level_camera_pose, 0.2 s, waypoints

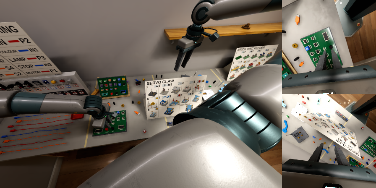R 235 364 465, 0 100 0, -84 0 -55, 50. L -210 620 202, 0 100 0, -8 0 -100, 21. Base. Head -33 54. Camera 698, 0 81 59, 100 0 0
R559591366500600500416500445050 L448655300500600500492500400021 B500500500 E500500

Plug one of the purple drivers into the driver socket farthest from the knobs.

L437651313500600500495500400020
